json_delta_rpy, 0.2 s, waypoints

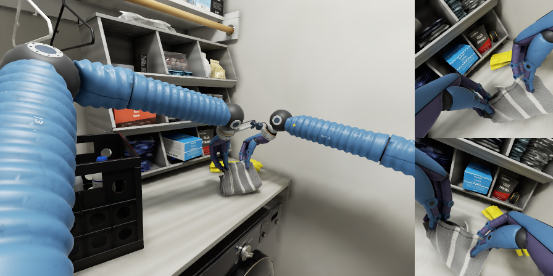R 866 14 111, -26 27 -93, 86 49 -10, 5, tips 15 24 145, 24 44 143, 4 45 143, -11 42 137. L 803 102 125, 3 -23 -97, -83 -55 10, 0, tips 12 -34 144, 23 -44 142, 2 -45 143, -11 -41 137. Camera 26 175 432, 97 1 -24, 2 -100 5

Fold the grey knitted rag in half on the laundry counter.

{"right": {"position": {"x": 0.5, "y": 0.9, "z": 0.6}, "rotation": {"roll": -0.4, "pitch": 0.3, "yaw": 0.5}, "grip": 0.00, "thumb": {"thumb_x": 2.5, "thumb_y": 43.9, "thumb_z": -7.4}, "index": {"index_x": -6.9, "index_y": -21.4, "index_z": -12.3}, "middle": {"middle_x": 1.1, "middle_y": -12.6, "middle_z": -7.2}, "ring": {"ring_x": 0.9, "ring_y": -4.6, "ring_z": -3.0}}, "left": {"position": {"x": -9.8, "y": -4.9, "z": -10.0}, "rotation": {"roll": 0.0, "pitch": 0.0, "yaw": 0.1}, "thumb": {"thumb_x": 6.2, "thumb_y": -38.6, "thumb_z": -8.6}, "index": {"index_x": -5.7, "index_y": 19.9, "index_z": -11.4}, "middle": {"middle_x": 2.8, "middle_y": 13.6, "middle_z": -8.0}, "ring": {"ring_x": 0.0, "ring_y": -1.1, "ring_z": 0.1}}}
